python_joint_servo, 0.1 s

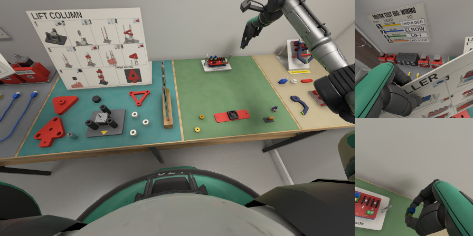R joints 72 44 -50 60 49 -67 23, 682 -399 980, 0 -1 -100, 97 -24 0, 5, tips 15 33 124, 16 61 125, 7 44 65, -10 40 58, -21 40 52. L joints 124 80 -55 65 66 -115 17, 344 626 1322, 7 -27 -96, -79 -60 11, 0, tips 15 -36 124, 20 -48 125, 4 -48 124, -13 -48 122, -28 -49 109. Torso joints 276. Base. Head -6 56. Camera 109 -6 1313, 48 -6 -87, -10 -99 1
right.servo_j([1.260, 0.764, -0.873, 1.052, 0.857, -1.169, 0.407])
right.gripper.move(0.005)
right.move_thumb(0.015, 0.033, 0.124)
right.move_index(0.016, 0.061, 0.125)
right.move_middle(0.007, 0.044, 0.065)
right.move_ring(-0.010, 0.040, 0.058)
right.move_little(-0.021, 0.040, 0.052)
left.servo_j([2.172, 1.395, -0.952, 1.135, 1.151, -2.013, 0.304])
left.gripper.move(0.000)
left.move_thumb(0.015, -0.036, 0.124)
left.move_index(0.020, -0.048, 0.125)
left.move_middle(0.004, -0.048, 0.124)
left.move_ring(-0.013, -0.048, 0.122)
left.move_little(-0.028, -0.049, 0.109)
torso.move(0.276)
base.move(0.000, 0.000, 0.000)
head.move(-0.101, 0.971)

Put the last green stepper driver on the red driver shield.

right.servo_j([1.262, 0.662, -0.870, 0.958, 0.930, -1.097, 0.203])
right.gripper.move(0.000)
right.move_thumb(0.016, 0.043, 0.121)
right.move_index(0.017, 0.050, 0.122)
right.move_middle(0.007, 0.045, 0.063)
right.move_ring(-0.010, 0.041, 0.057)
right.move_little(-0.021, 0.040, 0.051)
left.servo_j([2.174, 1.393, -0.951, 1.132, 1.149, -2.015, 0.303])
left.move_thumb(0.016, -0.057, 0.116)
left.move_index(0.019, -0.031, 0.117)
left.move_middle(0.005, -0.045, 0.121)
left.move_ring(-0.012, -0.046, 0.122)
left.move_little(-0.027, -0.050, 0.109)
